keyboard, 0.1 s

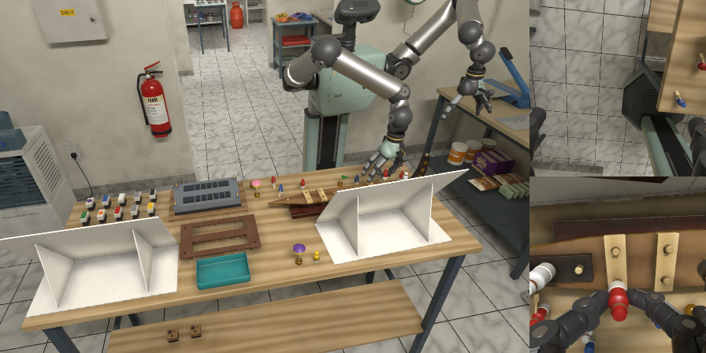R 435 743 1041, -4 100 -1, -98 -4 -22, 11, tips 0 -15 145, 23 78 145, 0 14 147, -23 78 145. L 749 584 1201, 0 100 0, -98 0 -20, 126, tips 0 76 145, 23 -102 129, 0 -74 147, -23 -102 129. Base. Camera 850, -2 58 81, 100 3 0

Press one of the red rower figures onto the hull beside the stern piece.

R> f1 x11
